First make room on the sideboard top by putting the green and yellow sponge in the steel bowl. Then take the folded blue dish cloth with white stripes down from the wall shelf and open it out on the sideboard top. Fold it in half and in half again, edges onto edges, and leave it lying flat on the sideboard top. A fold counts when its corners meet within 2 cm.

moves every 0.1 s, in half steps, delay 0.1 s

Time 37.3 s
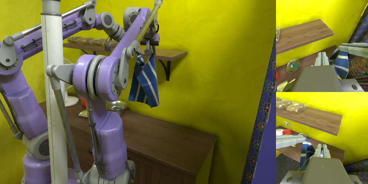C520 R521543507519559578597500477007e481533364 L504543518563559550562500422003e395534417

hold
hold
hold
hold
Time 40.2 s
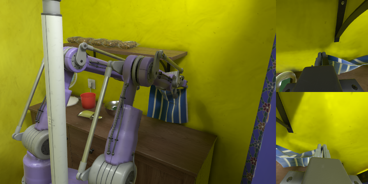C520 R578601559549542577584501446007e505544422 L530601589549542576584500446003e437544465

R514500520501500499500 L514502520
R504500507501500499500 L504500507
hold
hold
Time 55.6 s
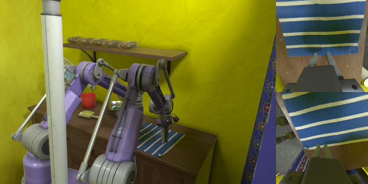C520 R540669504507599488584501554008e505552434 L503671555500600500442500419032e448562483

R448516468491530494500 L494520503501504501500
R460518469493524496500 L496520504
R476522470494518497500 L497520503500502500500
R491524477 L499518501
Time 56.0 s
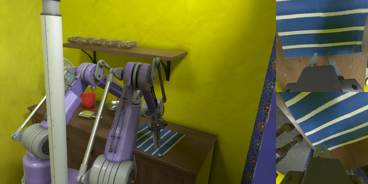C520 R530673497508598481594499535008e502552434 L501675556500600501440500420032e449564484

R501522482499502501503 L500514500
R503514489499500501503 L503508500
R500504497500500500503 L501504499
R500500500500500500497 L500504500
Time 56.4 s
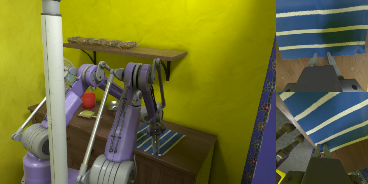C520 R530677493507598480594500533011e503552435 L501678556500600500439500420032e450565485

R501500501500500500496
hold
R500500500500500500504
hold
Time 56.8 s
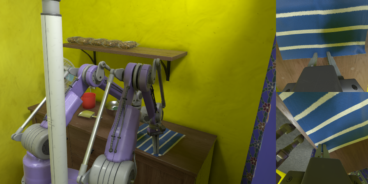C520 R530677493507598480595500533004e503552435 L501678556500600500439500420032e450565485

hold
hold
R504500493500498500500
R508500483
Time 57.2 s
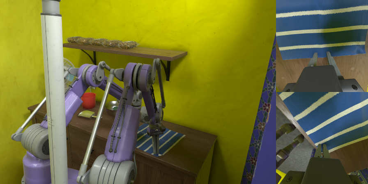C520 R530677493507598480594500533005e503552434 L501678556500600500439500420032e450565485

R510500484501500501500
R508500489
R510500490501500501500
R508500491503500500500
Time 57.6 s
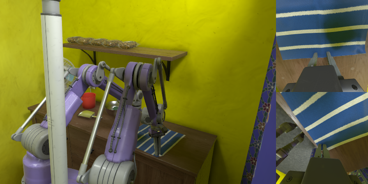C520 R532677490506598481594500533005e504551433 L501678556500600500439500420032e450565485

R507500493504500501500
R506500491508500503500
R506502491510500504500
R506502491510500504500
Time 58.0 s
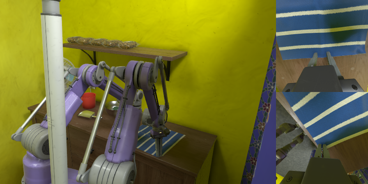C520 R534677488504599487594500533005e505549430 L501678556500600500439500420032e450565485

R506502494511500503500
R506502494511500503500
R504500493
R504500493
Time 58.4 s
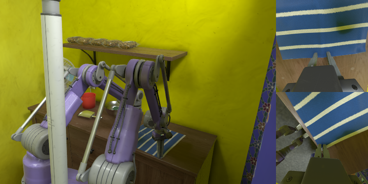C520 R535677486502600494594500533005e505547427 L501678556500600500439500420032e450565485

R503502492
R503502492
R503500492
R503500492
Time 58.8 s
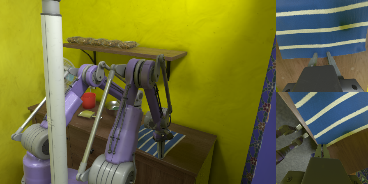C520 R535677484502600494594500533005e505547426 L501678556500600500439500420032e450565485

R503500492
R504502493
R504502493
R503500492
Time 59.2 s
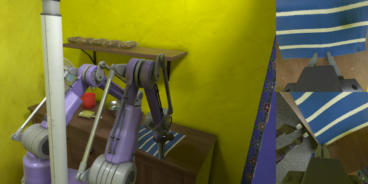C520 R536677483502600494594500533005e506546425 L501678556500600500439500420032e450565485

R503498492
R504492493
R507472501500498500500
R511456511501492501508
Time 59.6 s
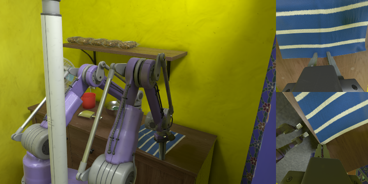C520 R537674481502600494594500534005e505545423 L501678556500600500439500420032e450565485

R523460534501480501500
R534474559503470503514
R540484573503466503500
R541486578504464501521
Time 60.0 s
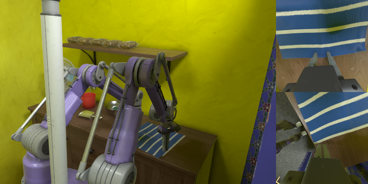C520 R544668493501600495585501552005e507546424 L501678556500600500439500420032e450565485

R540484579504464501500
R540484576504464501519
R540486576506464503500
R537486571506466503500
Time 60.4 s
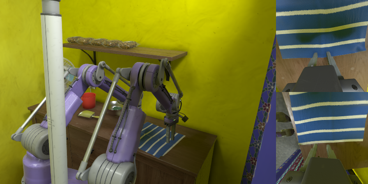C520 R552664510500600499568501574032e511553432 L501678556500600500439500420032e450565485

R524492544501478501500
hold
hold
hold
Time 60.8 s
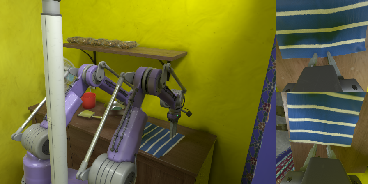C520 R555663515500600499560501580032e513556435 L501678556500600500439500420032e450565485

R499546496501504499500
R499588490503506500500
R499576493503504500500
R500542497
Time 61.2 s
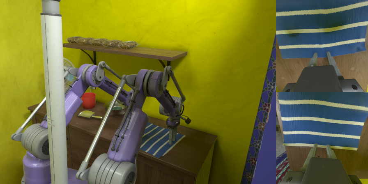C520 R555676514500600501562499578032e515560438 L501678556500600500439500420032e450565485

R500516500
R500504500499500499490 L501504501500500500490
R499506501500500500490 L503504500500500500490
R500506503500500500490 L503504500500500500490
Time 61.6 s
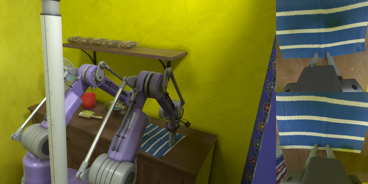C520 R555678513500600501562499578022e515561439 L502678556500600500439500420022e450565485

R499506504500500500490 L503504500500500500490
R499506504500500500490 L504504499500500500491
R499506504500500500494 L504504499500500500494
R499506504501500501495
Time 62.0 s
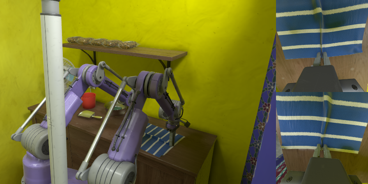C520 R554678514500600500562500578004e515561439 L502678555500600501439500420003e450565485

L503504500499500499495
hold
L501504501500500500500
hold
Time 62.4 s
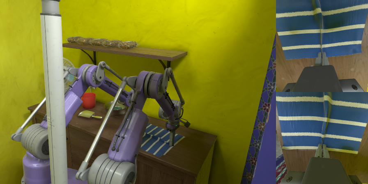C520 R554678514500600500562500578003e515561439 L502678555500600500439500420002e450565485

R501498507501500499500 L503498503501500499500
R510462518508498494500 L509462508508498494500
R518422527516496490500 L514422517516498490500
R521402530518494487500 L514400520518498487500
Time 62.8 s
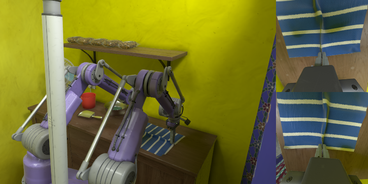C520 R556669518504600506561493579003e513557436 L504669558504600506440507420002e447560481

R524402532520494486500 L517402523520496486500
R527406541523494483500 L521408530523494483500
R533412547527494482500 L526414534525494483500
R534420551528494480500 L528420539527494482500
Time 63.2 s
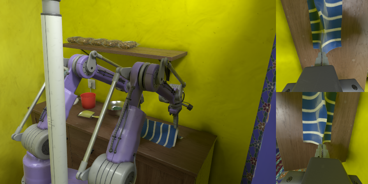C520 R562648526515596523555472579003e509549428 L508648564514596523445527421002e442551473

R537428554527494479500 L531428542528496480500
R536444555524496482500 L531444545525496480500
R530464547520496486500 L526464539521496484500
R509494511517498489500 L506492508517498489500
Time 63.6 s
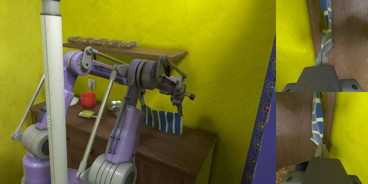C520 R570636537526588540547452574003e508547426 L515636573526588541453548426002e440548470

R483520472514500491500 L483520469511500491500
R463540444511500494500 L464540442510500493500
R457554435510500493500 L457554435510500493500
R460568441510500493500 L460568441511500494500
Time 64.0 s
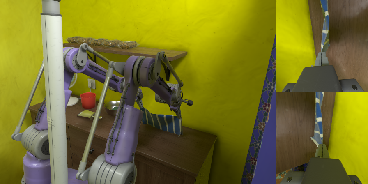C520 R564643528531582549544442569003e504543419 L508643563531582549456558431002e435543463

R463576446510500493500 L464576445511500494500
R467580448510500493500 L467580448510500493500
R466578446510500493500 L464578448510500493500
R464568448508500494500 L464568448507500496500
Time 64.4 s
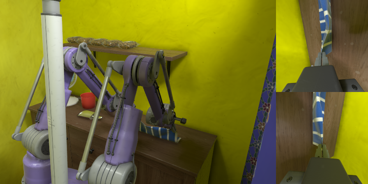C520 R556660516536575556540434563003e505544422 L501660551536575556460566437002e437544465

R466558449507500496500 L466558449506500497500
R469552449506500497500 L467552451506500497500
R470546453 L470546453503500497500
R482528473500500500500 L483526472
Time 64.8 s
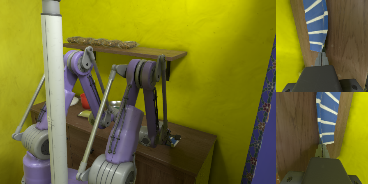C520 R549672505538571559539430560003e507548428 L494672540538571559462570440002e442548470

hold
hold
R500500500
R499500499500500500510 L499502499500500500510
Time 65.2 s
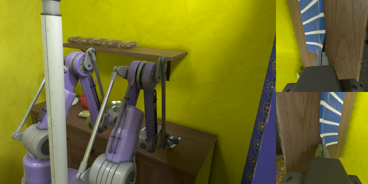C520 R548673504538571559539430560003e507549429 L493673539537572559461569439002e442549470

R499502499
R499502499500500500515 L499502499500500500514
R499500496 L499500496
R499498496499500501505 L499498496500500500503
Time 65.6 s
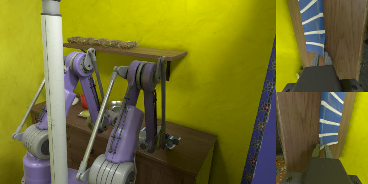C520 R548673503538571559539430560018e507549429 L493673538537572558461569439018e442549470

R497494494493500504500 L496494493496500504500
R493488490486502509504 L493488490487500507504
R484476487476508518500 L493476482475494511500
R480464492470518527504 L496464473465484510504
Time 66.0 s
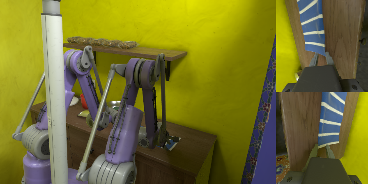C520 R546670502533580550545440566026e504544422 L492670536532580551459561432025e438544464

R485460516486542528500 L511460477474462489500
R492466545503568523503 L528466489487440468504
R493474564509580520500 L541476493490430459500
R492482574507580521503 L547484490487428459500
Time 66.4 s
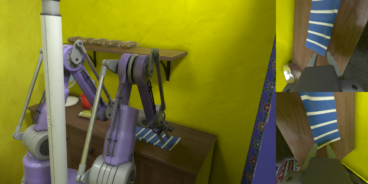C520 R543663509535588532580454539033e499542421 L497663532528582551500553415033e435540457

R486496582500578528500 L552494484480430463500
R481506591494576537500 L555504479472434466505
R478512596493572541500 L558510479467438468500
R478514596493572541505 L561514476465438468500
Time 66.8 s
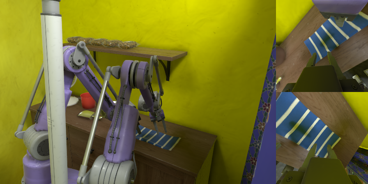C520 R539663529523597511597478488036e501553437 L509663528524584548554529421038e440542457

R478514596492572540500 L561514473466438469500
R478512591493566538500 L556512474469442472500
R486506557496540524500 L535508484480464480500
R496502518500514508500 L511502494493488493503
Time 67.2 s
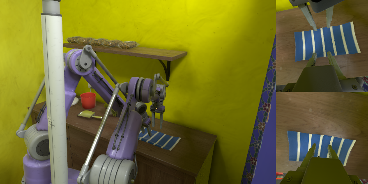C520 R535665546500600499585499447041e506573452 L520665524524589539584501446038e445545458

R497500500 L499498499
hold
hold
hold
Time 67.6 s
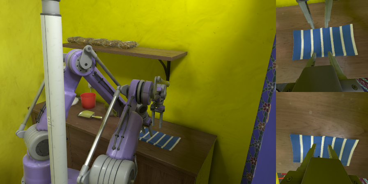C520 R535665547500600500584500446041e506573452 L520665523524589539584501446041e445545458

hold
hold
L499500499
hold
